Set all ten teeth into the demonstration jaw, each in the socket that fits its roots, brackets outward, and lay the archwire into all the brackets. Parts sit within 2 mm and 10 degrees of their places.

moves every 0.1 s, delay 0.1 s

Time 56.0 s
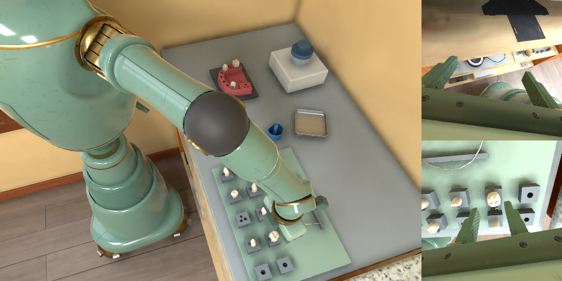C555 R542703319501600502542502409042e501589323 L438744466575564483484493402110e333681465

R500507500499500500500
hold
hold
hold
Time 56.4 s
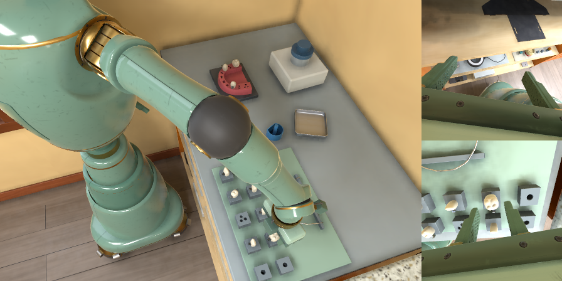C555 R542705319501600502542501409042e502591323 L438744466575564483484493402110e333681465

R500505500500499500497
R501511500500498500494
R501514501500497500500
R500513501500497500500
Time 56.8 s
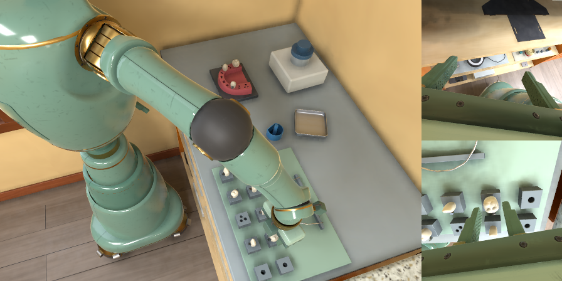C555 R542709319501600502544501410036e503594324 L438744466575564483484493402110e333681465

R500510500500497500500
R500507500
hold
R500501500500500500503
